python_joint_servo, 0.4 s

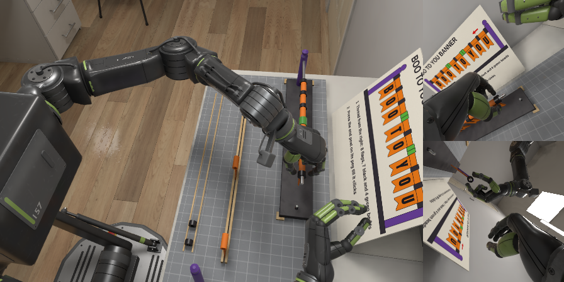R joints 71 9 -45 35 -32 54 5, 734 7 238, 83 55 12, -56 79 27, 6, tips 15 36 124, 21 58 125, 4 58 125, -13 58 122, -28 60 109. L joints 88 30 -75 77 58 -77 47, 645 154 136, 0 0 -100, -100 -1 0, 13, tips 15 -27 124, 15 -67 125, 7 -43 71, -10 -41 62, -21 -39 58. Torso joints 378. Base. Camera 561 -283 844, -16 57 -81, 98 17 -7
right.servo_j([1.242, 0.154, -0.779, 0.616, -0.550, 0.940, 0.093])
right.gripper.move(0.006)
right.move_thumb(0.015, 0.036, 0.124)
right.move_index(0.021, 0.058, 0.125)
right.move_middle(0.004, 0.058, 0.125)
right.move_ring(-0.013, 0.058, 0.122)
right.move_little(-0.028, 0.060, 0.109)
left.servo_j([1.534, 0.522, -1.315, 1.344, 1.015, -1.341, 0.816])
left.gripper.move(0.013)
left.move_thumb(0.015, -0.027, 0.124)
left.move_index(0.015, -0.067, 0.125)
left.move_middle(0.007, -0.043, 0.071)
left.move_ring(-0.010, -0.041, 0.062)
left.move_little(-0.021, -0.039, 0.058)
torso.move(0.378)
base.move(0.000, 0.000, 0.000)

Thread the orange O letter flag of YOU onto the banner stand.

right.gripper.move(0.007)
right.move_index(0.021, 0.057, 0.126)
right.move_little(-0.027, 0.060, 0.109)
left.servo_j([1.575, 0.510, -1.293, 1.343, 1.037, -1.393, 0.809])
left.gripper.move(0.015)
left.move_thumb(0.015, -0.026, 0.124)
left.move_middle(0.006, -0.043, 0.074)
left.move_ring(-0.010, -0.040, 0.066)
left.move_little(-0.021, -0.039, 0.059)
